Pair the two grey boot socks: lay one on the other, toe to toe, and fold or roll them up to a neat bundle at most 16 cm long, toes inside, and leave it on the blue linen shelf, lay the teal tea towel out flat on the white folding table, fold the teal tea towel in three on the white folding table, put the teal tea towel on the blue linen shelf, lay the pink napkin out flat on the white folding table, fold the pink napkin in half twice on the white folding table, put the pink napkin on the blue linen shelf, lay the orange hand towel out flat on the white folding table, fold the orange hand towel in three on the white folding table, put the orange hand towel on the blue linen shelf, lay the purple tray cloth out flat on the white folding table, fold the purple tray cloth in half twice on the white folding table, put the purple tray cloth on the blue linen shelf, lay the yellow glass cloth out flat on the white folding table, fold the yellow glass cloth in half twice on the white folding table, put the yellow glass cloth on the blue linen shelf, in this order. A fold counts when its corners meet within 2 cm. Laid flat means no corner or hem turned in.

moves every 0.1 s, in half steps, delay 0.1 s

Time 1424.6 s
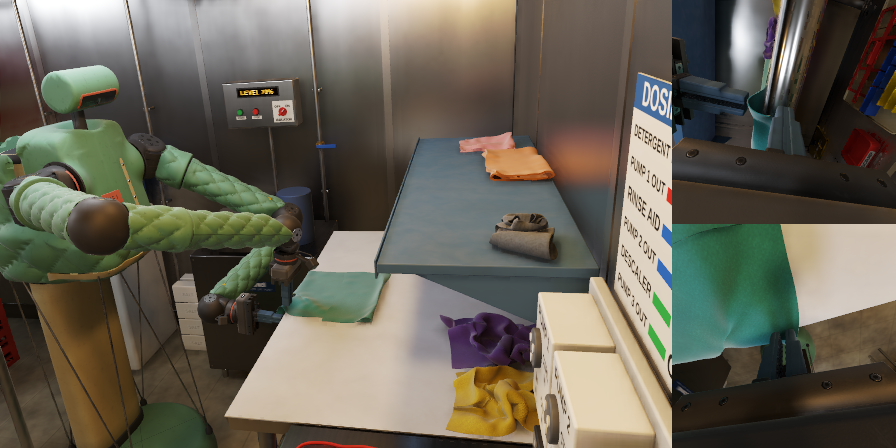C520 R452677591491600502471500404006e374578504 L447688591595507471493600502000e441656720

R499504502500500500504 L495494503
R499504502500500500497 L495494503
R499504502 L495494503
R497504503 L493494502
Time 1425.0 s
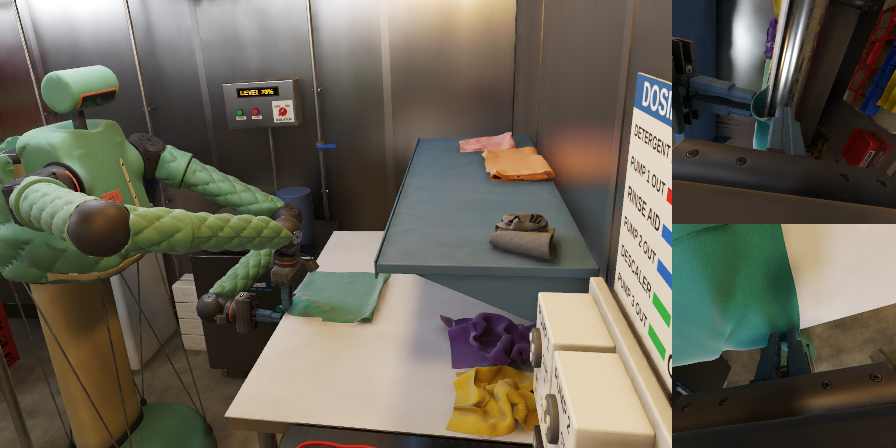C520 R452678591491600503471500404008e374579504 L446688591595507471493600502000e441656720

R497506503 L492494503
R499506502 L492496503e501496496
R499506502 L493496505
R497506503 L495496503
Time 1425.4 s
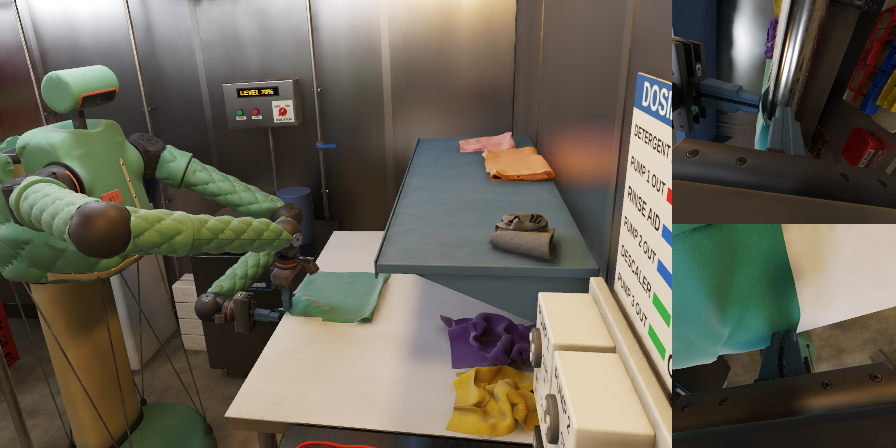C520 R452680591491600503471500404004e374580504 L445687591595507471493600502000e441656719

R497504503 L495498503
R497502503 L496496505
L496496505
hold
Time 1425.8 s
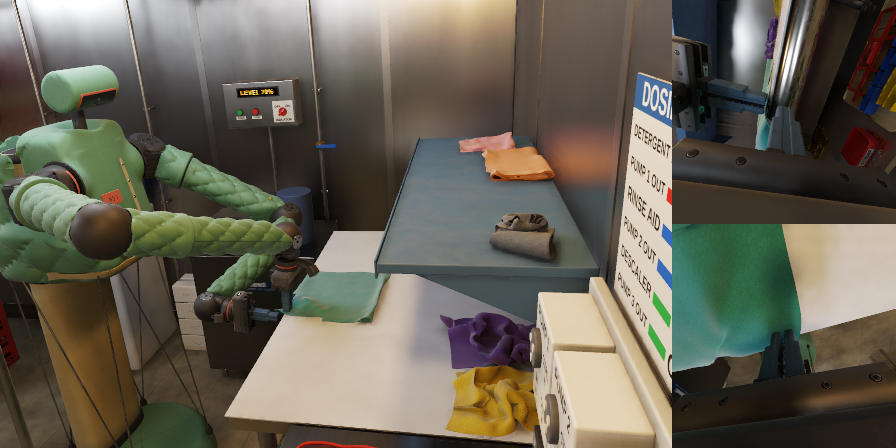C520 R452682591491600503471500404004e374581504 L444687592595507471493600502000e441656720

hold
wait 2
L495498503
L488500505500502500500
L482500509
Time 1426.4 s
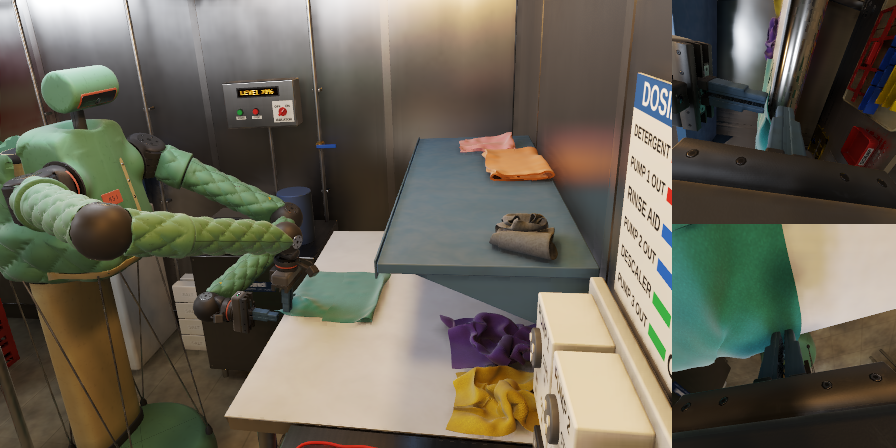C520 R452682591491600503471500404004e374581504 L443687592595507471493600502000e441656720

L480502512500504500500
L477504512500506500500
L474504512500506500514
L481502510500506500506e502498507
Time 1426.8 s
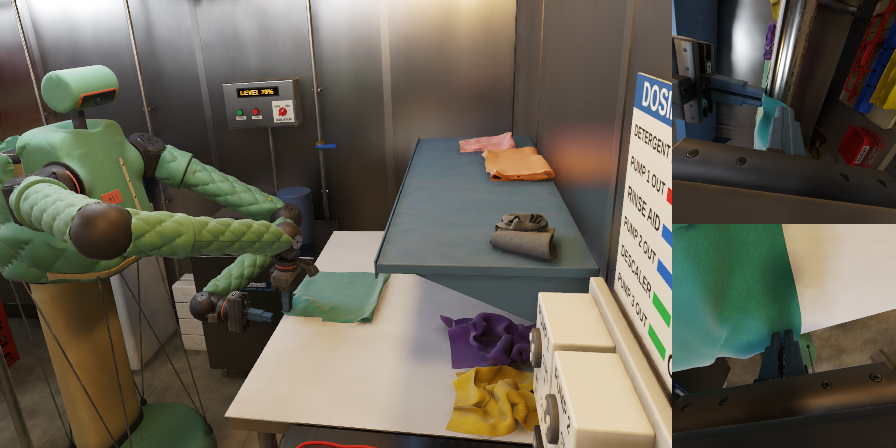C520 R452682591491600503471500404004e374581504 L439688594594507467493600502000e440657721

L488498508500506500509
L494494508500508500500
L496490507500512500520
L501486511499514502500
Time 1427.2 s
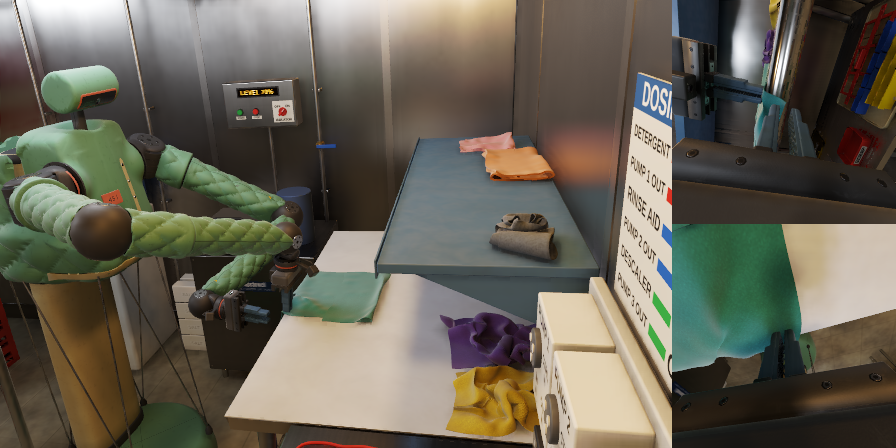C520 R452682591491600503471500404004e374581504 L436688595592507462493600503024e441656724

L501482517499516502520
L500482516500518500500
L501482514502516501508e514464536
L499486510502514501500
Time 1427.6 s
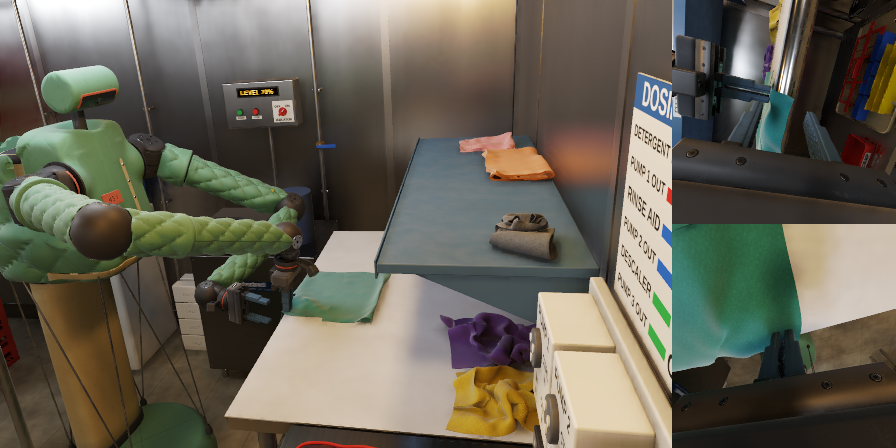C520 R452682591491600503471500404004e374581504 L437685598587508451493600504060e443651732

L502490507500510500500
L504494501500508500500
L510496495
L519498490500504500500
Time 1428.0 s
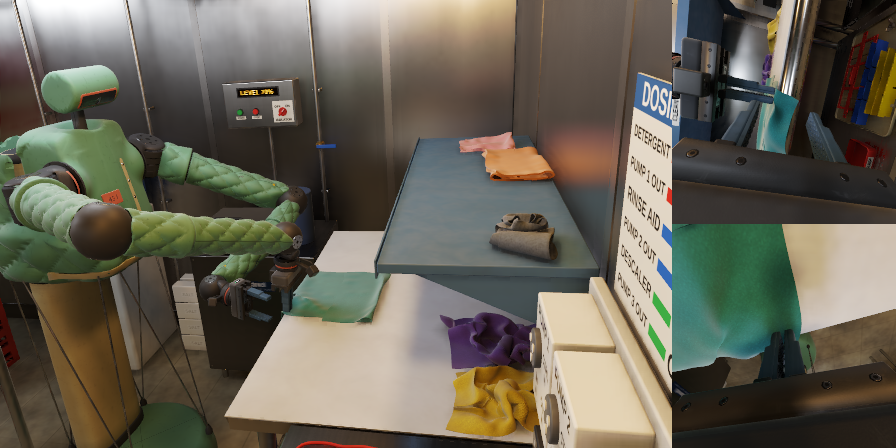C520 R452682591491600503471500404004e374581504 L438684598583509445493600505060e445646737

L524498487e507488498
L529496485500502500500
L528494482500502500500
L520494486
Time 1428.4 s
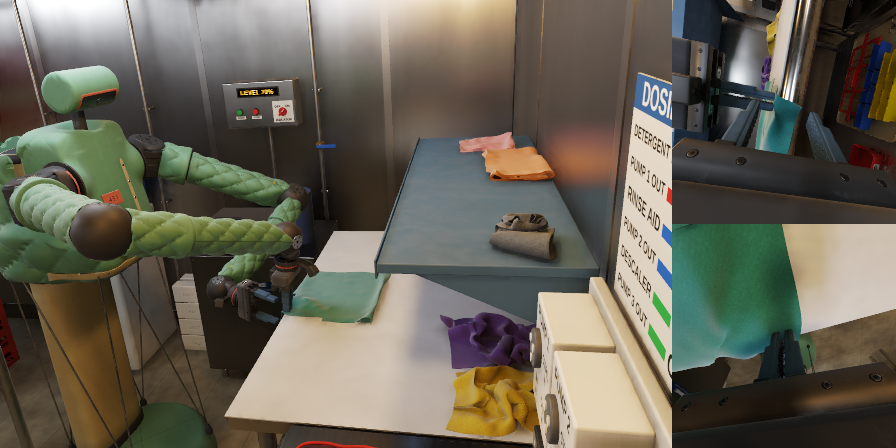C520 R452682591491600503471500404004e374581504 L444684595582509444493600505060e446644736

L512498492e504492493
L504498498
hold
hold
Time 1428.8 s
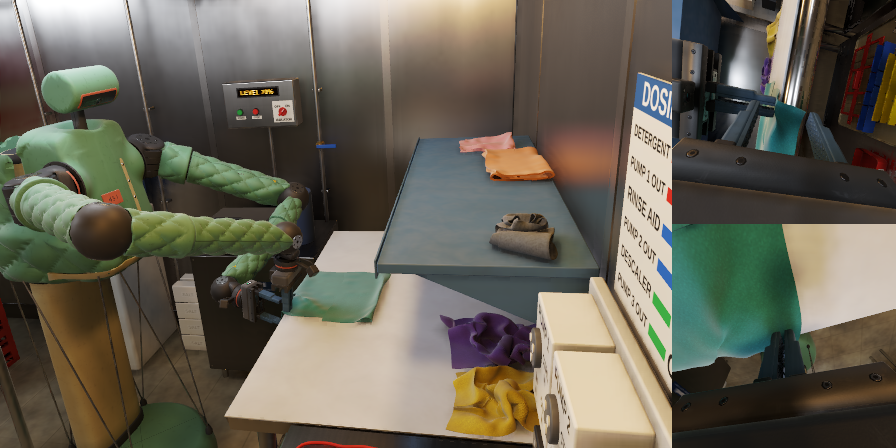C520 R452682591491600503471500404004e374581504 L446684593582509444493600505060e447642735

hold
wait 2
L499498502497502497500
L502498501497504495500
L503498503495504493500
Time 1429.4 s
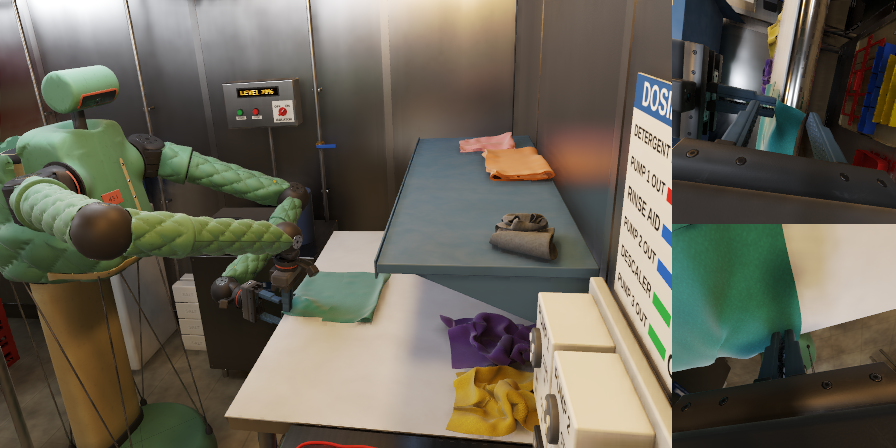C520 R452682591491600503471500404004e374581504 L446684593582507443494600504060e447643735

L503496503494506492500
L502496501495504493500
L503494503497502495497
L500494503497502497500
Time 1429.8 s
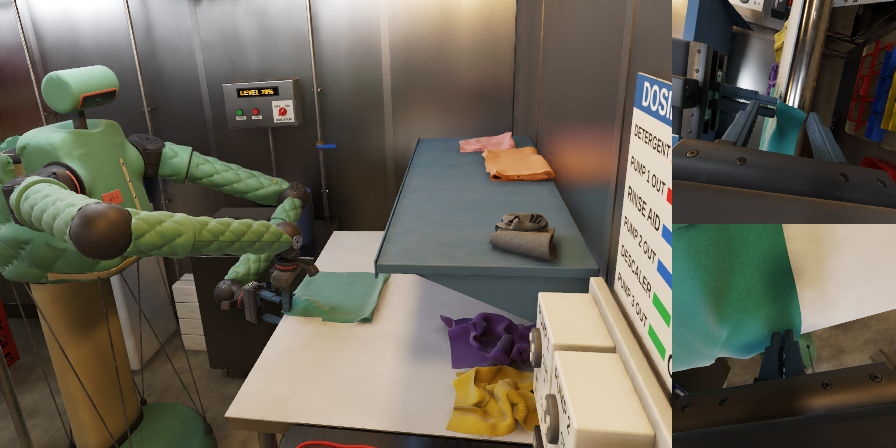C520 R452682591491600503471500404004e374581504 L447683593580501440499600501060e447643736

L499494504498502499492
L496494505
L496494505500500500496
L495494506
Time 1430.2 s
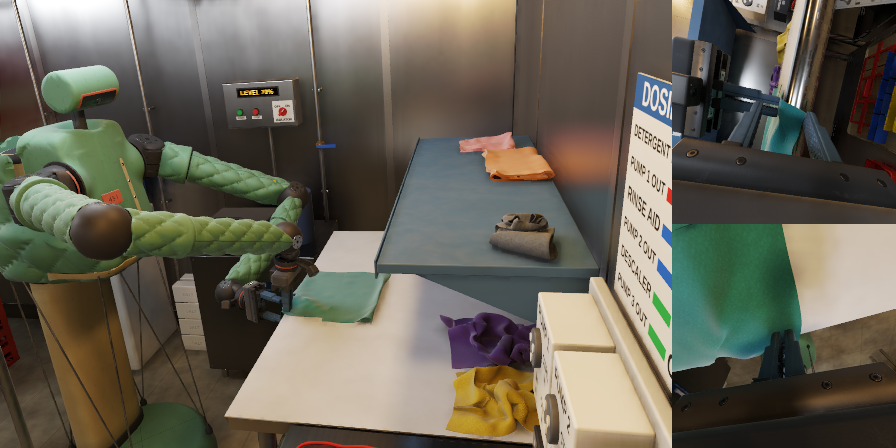C520 R452682591491600503471500404004e374581504 L447683593579500439500600500048e447642737

L495494506500502500496
L492494506
L492494506498504499496
L493494505
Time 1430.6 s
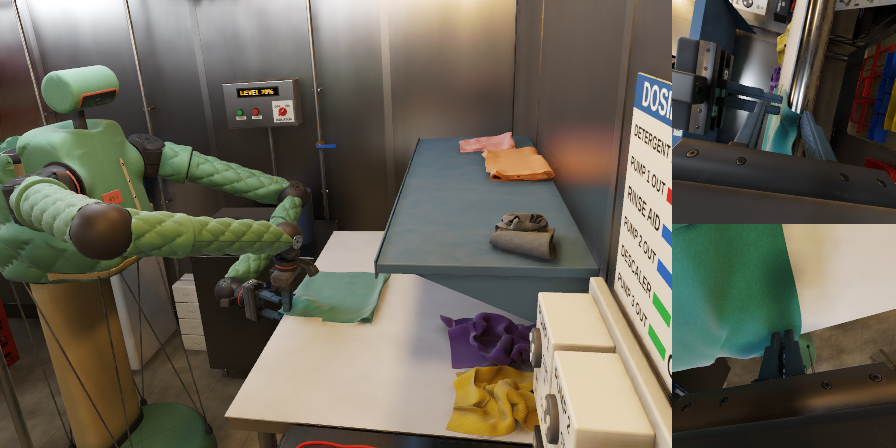C520 R452682591491600503471500404004e374581504 L446682594579500438500600500040e447642739

L497492503500504500495
L497492500e506488500
L499492502500502500494
L499492502500504500500
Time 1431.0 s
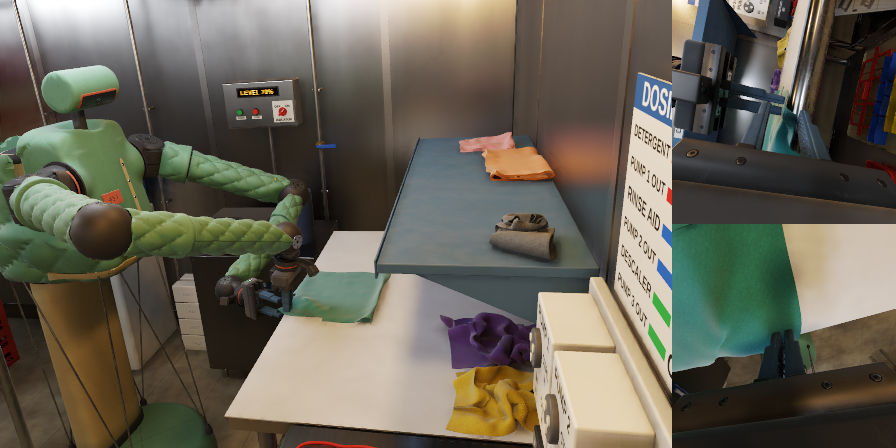C520 R452682591491600503471500404004e374581504 L446681594577500436500600500029e447641740

L499492502500504500495
L502492501
L502492501500502500500
L502492501
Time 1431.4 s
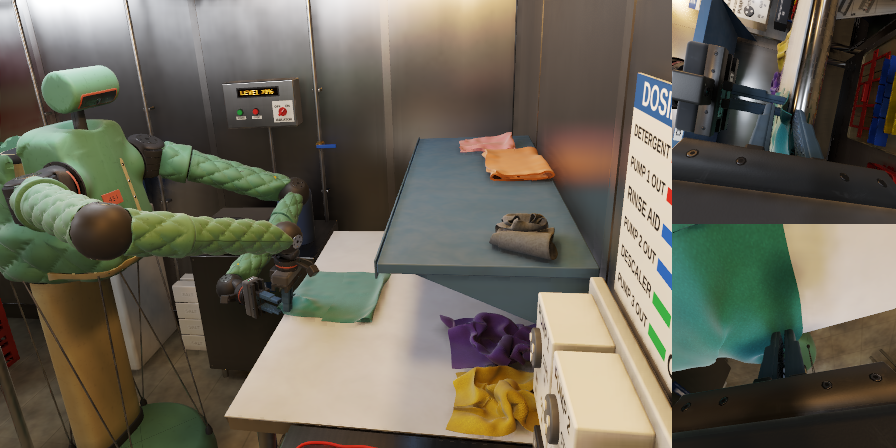C520 R452681591491600503471500404004e374581504 L446680594576500435500600500024e448639741

hold
hold
L499496502498500499503
hold
hold
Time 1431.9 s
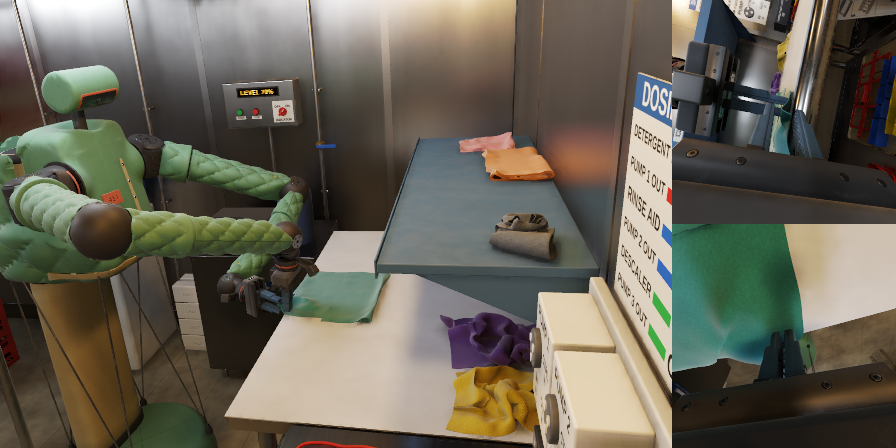C520 R452681591491600503471500404004e374581504 L446680594575500434500600500024e448639741

L499498502500500500495
hold
hold
hold
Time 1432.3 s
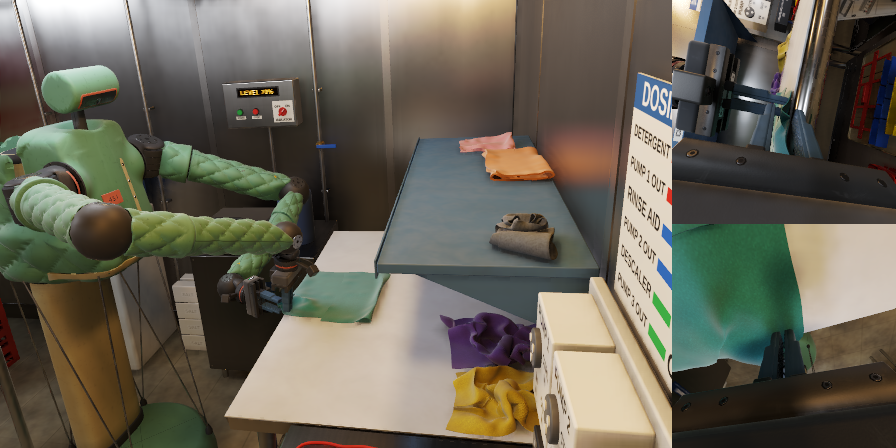C520 R452681591491600503471500404004e374581504 L446680594575500434500600500022e448639741

hold
L499496502500500500496
L500496503501500498490
hold
L500496503
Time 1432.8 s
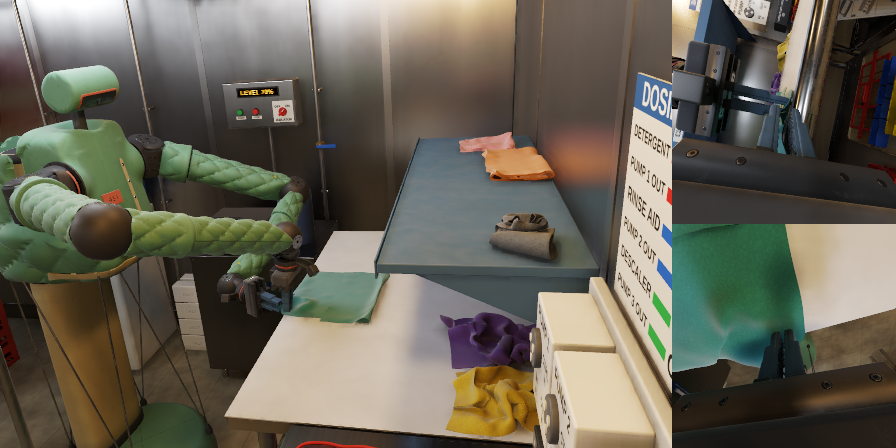C520 R452681591491600503471500404004e374581504 L446680594575500434500600500012e448638741

L499496502498500499494
L499496502
L499498502500500500504
L500498503500500500495
